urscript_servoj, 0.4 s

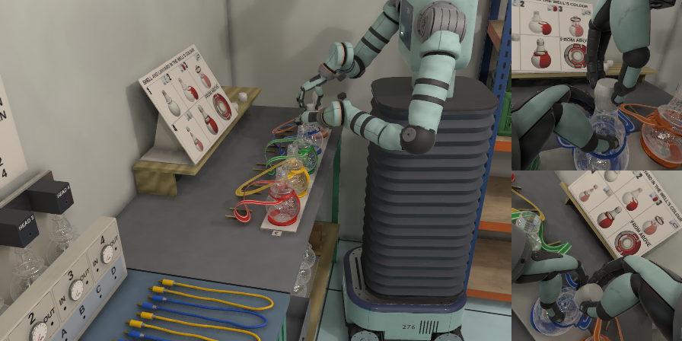R joints 35 10 -54 114 49 -134 113, 373 19 977, 1 0 -100, 100 1 1, 27, tips 13 19 104, 20 58 105, 5 60 105. L joints 11 34 -45 112 33 -35 75, 375 21 918, -1 -77 -64, -99 8 -9, 43, tips 14 -10 105, 20 -62 105, 6 -70 105. Torso joints 359. Base. Camera 397 1649 1596, 9 -88 -47, -100 -8 -5
servoj([0.6101, 0.1713, -0.9426, 1.9890, 0.8579, -2.3432, 1.9788]) # right
rq_move(169) # right
set_thumb([0.013, 0.019, 0.104]) # right
set_index([0.020, 0.058, 0.105]) # right
set_middle([0.005, 0.060, 0.105]) # right
servoj([0.1944, 0.5923, -0.7789, 1.9532, 0.5791, -0.6098, 1.3117]) # left
rq_move(118) # left
set_thumb([0.014, -0.010, 0.105]) # left
set_index([0.020, -0.062, 0.105]) # left
set_middle([0.006, -0.070, 0.105]) # left
set_torso([0.359])
set_base([0.000, 0.000, 0.0000])

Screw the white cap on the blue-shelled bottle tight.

servoj([0.6135, 0.1808, -0.9491, 1.9851, 0.8629, -2.3199, 1.9615]) # right
rq_move(163) # right
set_thumb([0.013, 0.018, 0.104]) # right
set_index([0.020, 0.060, 0.105]) # right
set_middle([0.005, 0.062, 0.105]) # right
servoj([0.1940, 0.5892, -0.7793, 1.9478, 0.5747, -0.6051, 1.3088]) # left
rq_move(165) # left
set_thumb([0.014, -0.030, 0.102]) # left
set_index([0.019, -0.054, 0.103]) # left
set_middle([0.005, -0.064, 0.104]) # left
set_base([0.000, 0.000, -0.0001])
